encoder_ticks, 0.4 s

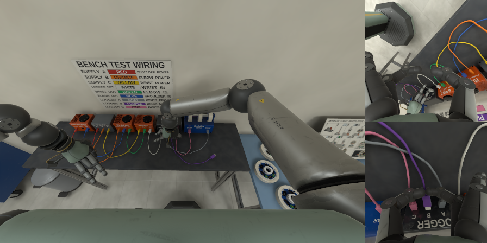R joints 87 -3 -116 79 -60 -8 83, 530 75 36, 18 5 -98, 1 100 5, 0, tips 0 -11 128, 23 97 134, 0 6 130, -23 96 135. L joints 114 94 -119 129 -79 2 -19, 346 395 159, 5 -18 -98, 82 57 -6, 16, tips 0 17 129, 23 -102 129, 0 -16 130, -23 -101 131. Torso joints 841. Base. Head 0 51. Camera 131 4 702, 63 0 -78, 0 -100 0
3039,2016,730,2944,1366,1957,2993,0,0,-11,128,23,97,134,0,6,130,-23,96,135,3345,3115,694,3521,1152,2070,1827,16,0,17,129,23,-102,129,0,-16,130,-23,-101,131,841,0,0,2048,2049,2628

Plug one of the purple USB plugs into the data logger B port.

3034,2013,730,2935,1367,1953,2997,0,0,-9,127,23,101,130,0,2,128,-23,100,131,3346,3115,695,3520,1152,2071,1826,16,0,17,129,23,-102,129,0,-17,130,-23,-103,129,841,0,0,2048,2050,2627
